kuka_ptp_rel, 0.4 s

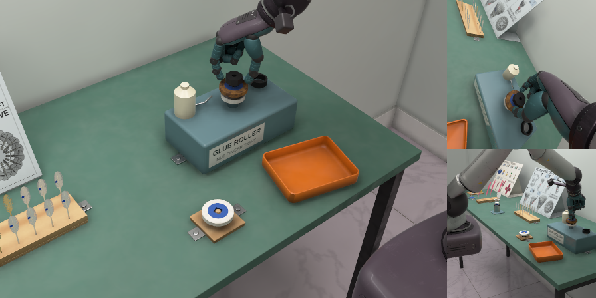R joints 36 47 48 90 -5 30 -50, 612 62 145, -1 1 -100, 67 74 0, 24, tips 15 20 124, 15 74 126, 7 43 74, -10 40 66, -21 39 60. Torso joints 630. Camera -166 581 791, 63 -41 -66, -51 -86 4

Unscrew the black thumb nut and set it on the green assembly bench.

PTP_REL {A1 -12.42, A2 -8.47, A3 -15.56, A4 5.67, A5 2.09, A6 -10.90, A7 20.79}
GRIP(23.5)
